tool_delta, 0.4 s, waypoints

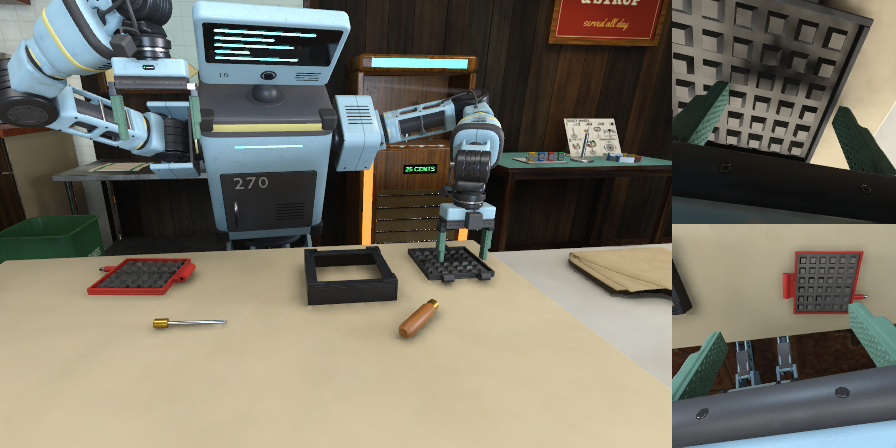R -313 62 692, 0 100 0, -97 0 -23, 110. L 296 348 812, 0 100 -1, 99 0 12, 94. Base. Camera 373, 0 32 95, 100 0 0

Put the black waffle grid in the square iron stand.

L500511479500500500456
